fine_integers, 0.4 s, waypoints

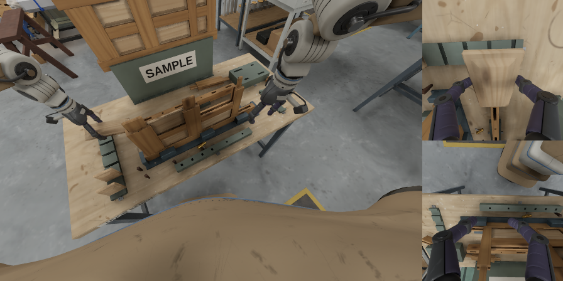R 379 -218 234, 7 2 -100, -36 93 0, 57, tips 0 -37 146, 0 36 146. L 497 414 101, 4 -7 -100, 93 38 1, 76, tips 0 49 146, 0 -44 147. Base. Camera 108 -8 609, 47 -7 -88, -13 -99 0
37946,-21758,23366,-5560,30176,159,5678,0,-3706,14592,0,3632,14632,49706,41351,10055,17160,25458,-532,7585,0,4868,14590,0,-4376,14678,0,0,0

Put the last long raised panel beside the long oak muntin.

37950,-21760,23354,-5559,30179,165,5646,0,-3690,14588,0,3614,14627,50064,37746,21436,19865,21200,-2237,6075,0,1758,14049,0,123,13283,0,2,2
